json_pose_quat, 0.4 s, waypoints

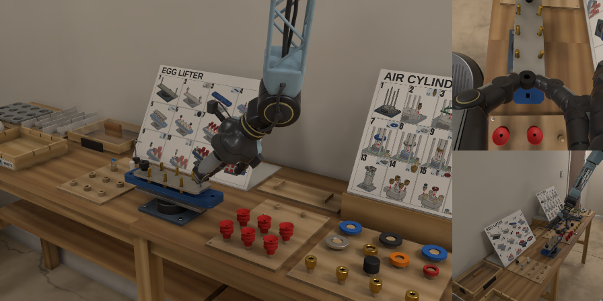R 596 -115 913, 8 67 -74, 100 -9 3, 13, tips 0 -20 176, 30 103 174, 0 16 178, -30 95 176. Base. Camera -279 -722 1381, 79 50 -36, 53 -85 -1
{"arm": {"position": [0.596, -0.115, 0.913], "rotation": [0.232, -0.683, -0.635, -0.277], "gripper": 0.013, "thumb": [0.000, -0.020, 0.176], "index": [0.030, 0.103, 0.174], "middle": [0.000, 0.016, 0.178], "ring": [-0.030, 0.095, 0.176]}, "base": [0.000, 0.000, 0.000]}

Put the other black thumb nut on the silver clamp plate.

{"arm": {"position": [0.599, -0.112, 0.913], "rotation": [0.315, -0.644, -0.594, -0.365], "gripper": 0.000, "thumb": [0.000, -0.013, 0.174], "index": [0.030, 0.108, 0.170], "middle": [0.000, 0.006, 0.175]}}
